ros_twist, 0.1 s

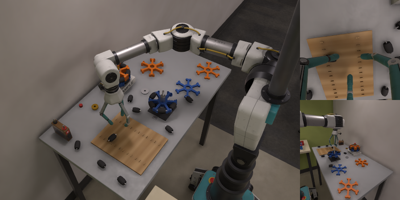R 552 153 880, -10 1 -100, -64 -77 6, 63, tips 0 -38 199, 33 19 200, -33 19 200. Base. Camera 15 735 1931, 35 -55 -76, -84 -54 0

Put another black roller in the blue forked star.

twist: {linear: {x: 0.021, y: 0.164, z: -0.054}, angular: {x: -0.02, y: -0.24, z: -0.08}}
gripper: {position: 0.064}
thumb: {thumb_x: 0.000, thumb_y: 0.000, thumb_z: 0.000}
index: {index_x: 0.000, index_y: 0.000, index_z: 0.000}
middle: {middle_x: 0.000, middle_y: 0.000, middle_z: 0.000}
cmd_vel: {linear: {x: 0.000, y: 0.000}, angular: {z: 0.00}}
